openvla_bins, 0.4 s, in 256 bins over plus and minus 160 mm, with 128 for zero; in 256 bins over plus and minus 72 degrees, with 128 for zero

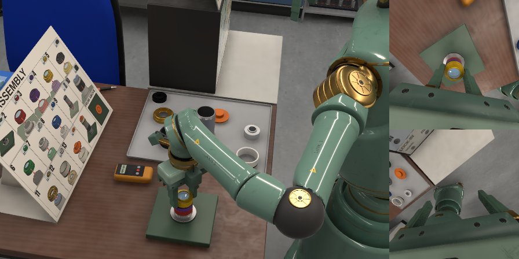R 309 -346 1538, -3 74 67, 54 -55 63, 110. L -26 155 1246, -3 74 67, 80 -38 46, 43. Base. Camera 1032, 3 -74 -67

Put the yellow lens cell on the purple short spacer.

128 128 128 128 128 128 255 128 129 129 128 128 128 88 128 128 128
